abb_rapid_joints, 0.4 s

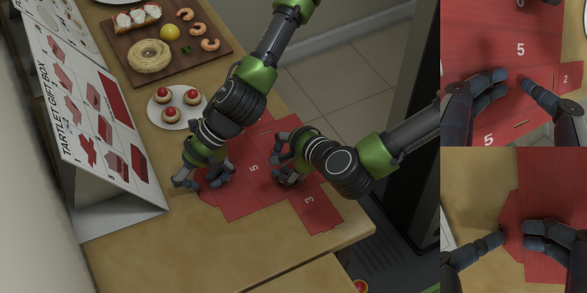R joints -30 8 58 -45 -33 -116, 510 -28 5, 11 0 -99, -99 4 -11, 20, tips 0 -19 130, 12 18 130, -12 18 131. L joints -9 -12 72 79 -69 48, 349 9 26, 21 -50 -84, -15 -86 48, 16, tips 0 17 145, 12 -16 147, -12 -15 146. Torso joints 816. Base. Camera 723 640 1014, -23 -58 -78, -90 44 -7
T_ROB_R: MoveAbsJ [-30.4,8.3,57.8,-45.4,-33.1,-116.0], vmax, fine, tool0;
T_ROB_R: g_MoveTo 19.9;
T_ROB_R: Set_thumb [0.0,-19.2,129.8];
T_ROB_R: Set_index [11.5,17.6,130.2];
T_ROB_R: Set_middle [-11.5,17.9,130.7];
T_ROB_L: MoveAbsJ [-9.3,-11.9,71.7,79.1,-69.3,48.4], vmax, fine, tool0;
T_ROB_L: g_MoveTo 15.7;
T_ROB_L: Set_thumb [0.0,17.3,145.4];
T_ROB_L: Set_index [11.5,-16.0,146.8];
T_ROB_L: Set_middle [-11.5,-15.0,145.6];
Set_torso [815.8];
Set_base [0.0,0.0,0.0];

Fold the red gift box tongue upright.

T_ROB_R: MoveAbsJ [-28.3,12.5,53.9,-29.7,-37.9,-130.6], vmax, fine, tool0;
T_ROB_R: g_MoveTo 19.4;
T_ROB_R: Set_thumb [0.0,-18.6,129.2];
T_ROB_R: Set_index [11.5,17.4,130.3];
T_ROB_R: Set_middle [-11.5,18.0,130.6];
T_ROB_L: MoveAbsJ [-9.0,-11.3,69.6,79.4,-69.3,46.6], vmax, fine, tool0;
T_ROB_L: g_MoveTo 36.5;
T_ROB_L: Set_thumb [0.0,17.6,145.4];
T_ROB_L: Set_index [11.5,-15.9,146.9];
T_ROB_L: Set_middle [-11.5,-55.9,149.6];
